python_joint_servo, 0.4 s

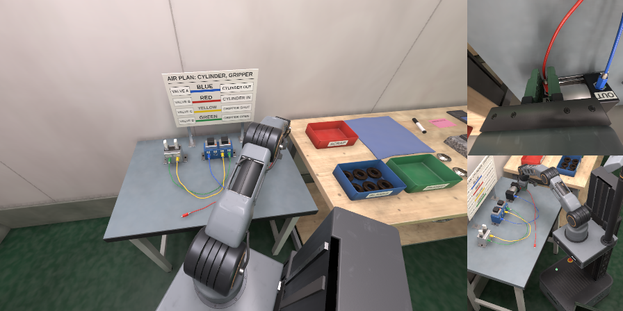R joints 90 59 62 3 55 -34, 65 -603 50, 4 -5 -100, 84 54 0, 13. Torso joints 512. Base. Head -65 46. Camera -26 93 722, 29 -63 -72, -91 -42 0
arm.servo_j([1.574, 1.038, 1.089, 0.044, 0.961, -0.600])
arm.gripper.move(0.013)
torso.move(0.512)
base.move(0.000, 0.000, 0.000)
head.move(-1.139, 0.799)

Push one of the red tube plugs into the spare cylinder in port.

arm.servo_j([1.561, 1.088, 0.993, 0.046, 1.000, -0.588])
arm.gripper.move(0.000)
